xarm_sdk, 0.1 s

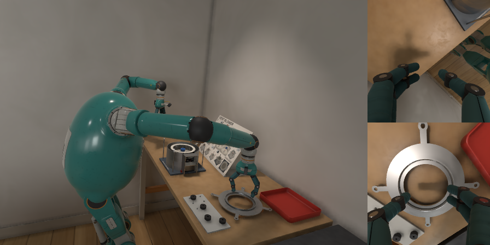R 521 -438 72, 2 -1 -100, 74 -67 2, 68, tips 0 -43 145, 12 41 146, -12 42 146. L 338 297 218, -1 0 -100, -72 -69 0, 35, tips 0 27 146, 12 -25 146, -12 -25 147. Base. Camera -128 -1163 615, 40 88 -25, 92 -39 8
right.set_servo_cartesian([520.8, -437.8, 72.1, 178.9, -0.5, 47.6])
right.set_gripper_position(457)
right.move_thumb(0.0, -43.2, 145.2)
right.move_index(11.5, 41.4, 146.3)
right.move_middle(-11.5, 41.9, 146.5)
left.set_servo_cartesian([338.3, 297.3, 217.7, 179.7, 0.4, -46.0])
left.set_gripper_position(234)
left.move_thumb(0.0, 26.6, 145.6)
left.move_index(11.5, -25.3, 146.2)
left.move_middle(-11.5, -25.0, 146.6)
base.move(0.0, 0.0, 0.0)

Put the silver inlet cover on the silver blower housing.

right.set_servo_cartesian([516.6, -436.1, 56.1, 179.4, -0.1, 47.1])
right.set_gripper_position(460)
right.move_thumb(0.0, -43.4, 145.2)
right.move_index(11.5, 41.8, 146.3)
right.move_middle(-11.5, 42.4, 146.3)
left.set_servo_cartesian([338.3, 297.2, 217.7, 179.7, 0.4, -46.0])
left.set_gripper_position(237)
left.move_thumb(0.0, 26.9, 145.6)
left.move_index(11.5, -25.4, 146.2)
left.move_middle(-11.5, -25.5, 147.3)
base.move(0.0, 0.2, 0.0)
